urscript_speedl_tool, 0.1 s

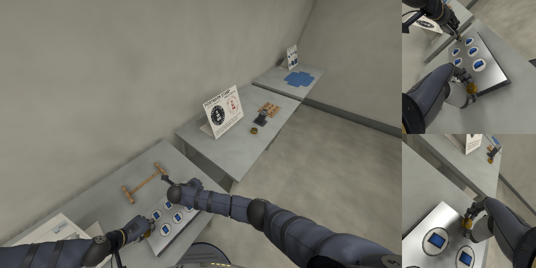R -42 736 290, 0 100 0, 65 0 76, 25, tips 14 26 124, 24 66 125, 5 66 124, -9 40 61, -21 39 55. L -241 736 101, -1 100 0, -65 0 -76, 25, tips 16 -26 124, 24 -67 125, 5 -66 125, -10 -40 61, -22 -40 54. Base. Camera 800, 0 72 70, 100 0 0

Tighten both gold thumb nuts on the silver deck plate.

speedl(in_tool([0.003, 0.002, 0.001, 0.02, 0.00, -1.89]), a=5) # right
rq_move(170) # right
set_thumb([0.004, -0.023, 0.001]) # right
set_index([0.000, 0.013, 0.000]) # right
set_middle([0.000, 0.014, 0.000]) # right
set_ring([0.000, 0.000, 0.000]) # right
set_little([-0.003, -0.006, 0.012]) # right
speedl(in_tool([-0.004, -0.002, -0.003, -0.02, 0.00, -1.91]), a=5) # left
rq_move(173) # left
set_thumb([0.000, 0.000, 0.000]) # left
set_index([-0.001, -0.009, 0.000]) # left
set_middle([0.000, 0.000, 0.000]) # left
set_ring([0.000, 0.000, 0.000]) # left
set_little([0.000, 0.000, 0.000]) # left
set_base([0.000, 0.000, 0.00])
